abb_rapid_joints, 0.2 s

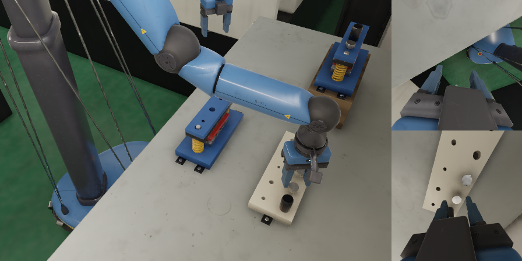R joints 27 30 54 0 -84 -117, 546 -455 75, 0 0 -100, 100 0 0, 44. L joints -15 0 109 0 -109 -60, 418 126 147, 0 0 -100, -97 -25 0, 68. Torso joints 823. Base. Camera 249 -937 789, 7 68 -73, 100 -9 0
T_ROB_R: MoveAbsJ [27.2,30.0,53.5,0.0,-83.7,-117.0], vmax, fine, tool0;
T_ROB_R: g_MoveTo 44.0;
T_ROB_L: MoveAbsJ [-14.9,0.1,108.6,-0.2,-108.9,-60.4], vmax, fine, tool0;
T_ROB_L: g_MoveTo 67.9;
Set_torso [822.7];
Set_base [0.0,0.0,0.0];

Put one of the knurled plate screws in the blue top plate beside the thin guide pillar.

T_ROB_R: MoveAbsJ [27.2,31.4,47.5,0.0,-79.2,-117.0], vmax, fine, tool0;
T_ROB_L: MoveAbsJ [-14.9,0.2,108.5,-0.2,-108.9,-60.4], vmax, fine, tool0;
